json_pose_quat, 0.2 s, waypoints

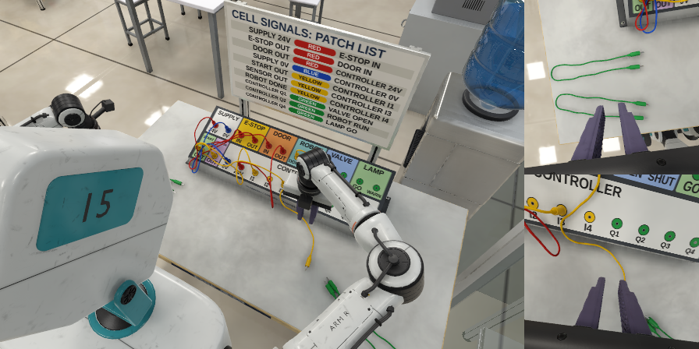R 539 -144 120, 8 -1 -100, 8 -100 2, 23. L 397 412 183, 17 0 -98, 0 -100 0, 23. Base. Camera 15 -272 981, 55 29 -79, 47 -88 0
{"right": {"position": [0.539, -0.144, 0.120], "rotation": [0.009, 0.998, 0.038, 0.039], "gripper": 0.023}, "left": {"position": [0.397, 0.412, 0.183], "rotation": [0.000, -0.996, 0.001, -0.087], "gripper": 0.023}, "base": [0.000, 0.000, 0.000]}

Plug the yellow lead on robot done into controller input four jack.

{"right": {"position": [0.519, -0.167, 0.102], "rotation": [0.012, 0.996, 0.046, -0.077]}, "left": {"position": [0.397, 0.412, 0.182]}}
